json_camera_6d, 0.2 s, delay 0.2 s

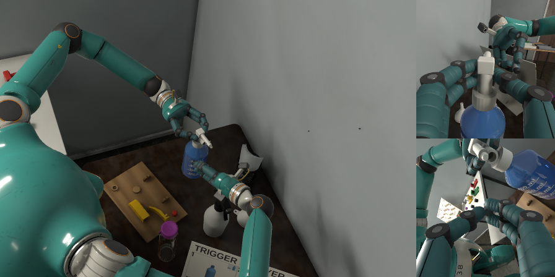R -23 80 1521, -67 -43 60, 41 45 79, 0, tips 0 -9 145, 12 7 147, -12 7 146. L -27 -12 1576, 62 66 -42, -78 46 -42, 13, tips 0 15 145, 12 -15 147, -12 -14 146. Base. Camera 2300, 11 -56 -82
{"right": {"position": [-0.023, 0.080, 1.521], "rotation": [0.611, -0.782, 0.123, 0.413, 0.448, 0.792], "gripper": 0.000, "thumb": [0.000, -0.009, 0.145], "index": [0.012, 0.007, 0.147], "middle": [-0.012, 0.007, 0.146]}, "left": {"position": [-0.027, -0.012, 1.576], "rotation": [0.083, -0.592, -0.802, -0.781, 0.461, -0.421], "gripper": 0.013, "thumb": [0.000, 0.015, 0.145], "index": [0.012, -0.015, 0.147], "middle": [-0.012, -0.014, 0.146]}, "base": [0.000, 0.000, 0.000]}

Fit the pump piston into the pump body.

{"right": {"position": [-0.020, 0.080, 1.482], "rotation": [0.612, -0.684, -0.396, 0.615, 0.096, 0.783], "gripper": 0.000, "thumb": [0.000, -0.003, 0.143], "index": [0.012, 0.001, 0.144], "middle": [-0.012, 0.003, 0.144]}, "left": {"position": [-0.040, -0.007, 1.536], "rotation": [0.089, -0.595, -0.799, -0.866, 0.350, -0.357], "gripper": 0.000, "thumb": [0.000, -0.015, 0.128], "index": [0.012, 0.010, 0.135], "middle": [-0.012, 0.009, 0.135]}, "base": [0.000, 0.000, 0.000]}
